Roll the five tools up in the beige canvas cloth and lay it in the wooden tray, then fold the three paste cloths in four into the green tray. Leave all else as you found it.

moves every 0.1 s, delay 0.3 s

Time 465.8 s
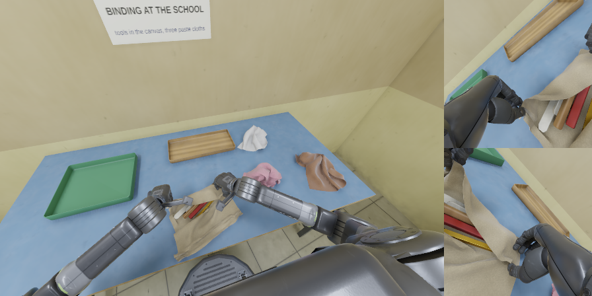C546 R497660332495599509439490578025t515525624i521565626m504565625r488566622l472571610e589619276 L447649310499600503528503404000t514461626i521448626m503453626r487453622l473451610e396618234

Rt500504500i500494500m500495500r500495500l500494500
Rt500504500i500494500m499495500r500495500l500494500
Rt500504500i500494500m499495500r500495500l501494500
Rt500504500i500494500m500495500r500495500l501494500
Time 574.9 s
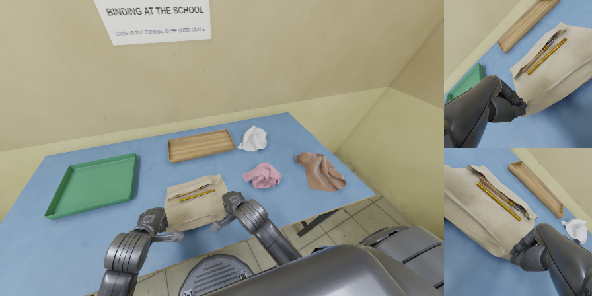C546 R505658310502600499461502592000t515540626i523552626m504551626r487547621l473548609e569632234 L446651289499600500518500402000t515460626i523450626m503451626r487453622l472451609e432632195

R499488502e504501514
Re502500507
R500499501 L500499501
hold
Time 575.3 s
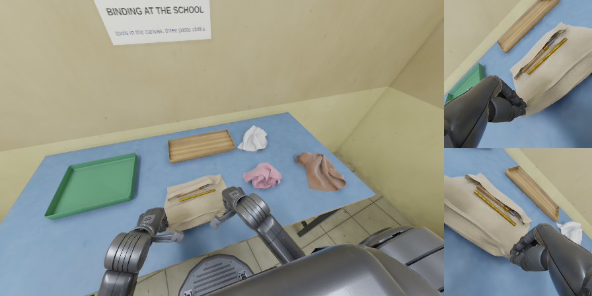C546 R505651310502600499461502592000t516540626i523553626m504551626r487547621l473548609e569633239 L446651289499600500518500402000t515460626i523450626m503451626r487453622l472451609e432632195

hold
hold
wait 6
R499491507499500499500 L498489505498500499500
R498481515498500499500 L497476511496501499500e488505533
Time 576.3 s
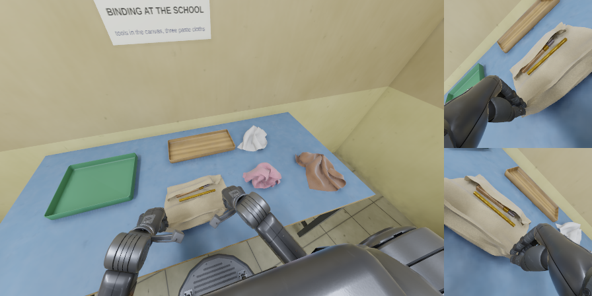C546 R505651310502600499461502592000t516540626i523553626m504551626r487547621l473548609e569633240 L446651289499600500518500402000t515460626i523450626m503451626r487453622l472451609e432632195

R495471526496499499500e487502551 L493464522495502498500e479506557
R493467534494499499500e485499566 L491462531493502498500e472501573
R491469541492499498500e486492577 L489464540492502497500e475495582
R489473544491498498500i497487495e479486570 L488469546491502498500e475485580
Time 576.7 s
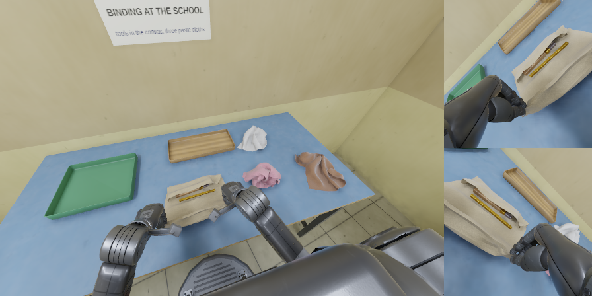C546 R504645315503600496461505592000t516540626i523553626m504551626r487547621l473548609e565634249 L445643293501600496517496402000t515460626i523450626m503451626r487453622l472451609e428634207

R487481547491498497500e482480566 L486478550491502497500e478479572
R486487548490498498500e483477559 L485487552490502497500e484477562
R487495545491498498500e485478548 L485496548491502497500e484476549
R490499538492498498500e489480537 L488501541492502497500e486478537
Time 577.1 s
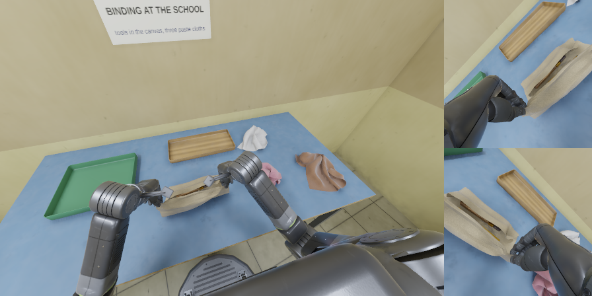C546 R500635331506599485459516590000t515540626i522553626m504551626r487547621l473548609e559629276 L441631308504599485514484402000t515460626i523450626m503451626r487453622l472451609e419629237

R492502527494499499500e494484526 L491503530495501498500
R495502517496499499500e499487519 L494502520497501498500
R498501508e501493509 L498500510
L499500503500500500500
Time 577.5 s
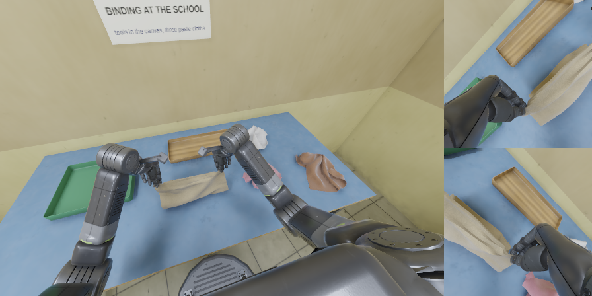C546 R496634346510596473458528586000t515540626i522553626m504551626r487547621l473548609e555620292 L436630324507596473511472405000t515460626i523450626m503451626r487453622l472451609e415620253

R500499499
hold
L500499499
hold
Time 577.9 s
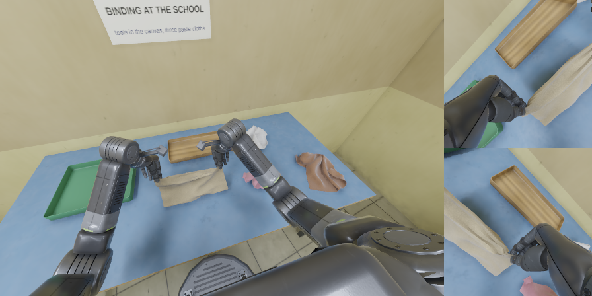C546 R495635348510595472457530585000t515540626i522553626m504551626r487547621l473548609e555619295 L435631327508596471510471405000t515460626i523450626m503451626r487453622l472451609e415619255

hold
R501499498 L501498498
L501498497
hold
R500498499
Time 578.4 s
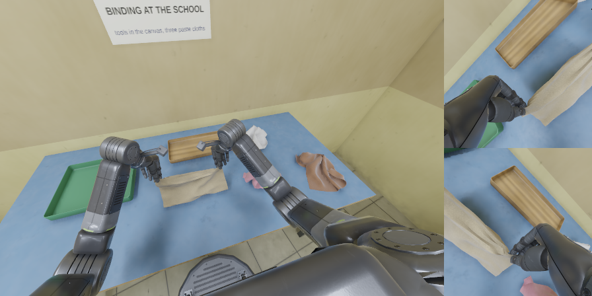C546 R495635348510596472457529586000t515540626i522553626m504551626r487547621l473548609e555619295 L435631327507596472510471405000t515460626i523450626m503451626r487453622l472451609e415619255

hold
hold
hold
hold
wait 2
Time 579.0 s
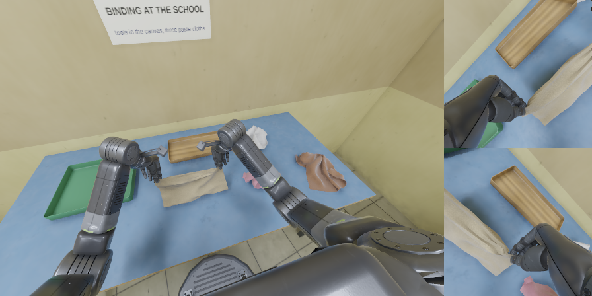C546 R495635348510596472457529586000t515540626i522553626m504551626r487547621l473548609e555619295 L435631327507596472510471405000t515460626i523450626m503451626r487453622l472451609e415619255

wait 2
R500499500 L500499500
R498500505499500500500 L498499506499500500500
R495500512498500499500 L497500514498500499500
R493501521496500499500e492486518 L495502523496500499500e493484519
R491501526495500499500e494480524 L493504527495500498500e491480522
R493500526496501499500e493480522 L491503527496500499500
R494499522497500499500 L493501523498500499500
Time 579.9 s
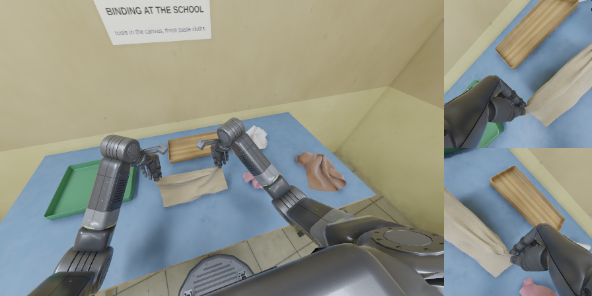C546 R494635351511595470458531585000t515540626i522553626m504551626r487547621l473548609e552616298 L434631331508595470510469406000t515460626i523450626m503451626r487453622l472451609e414616260

R496499516 L495500516499500500500
R497499510e497490509 L496499510499500500500e496490509
R499499505500500500500e501494506 L498500505e495493505
Re501496503
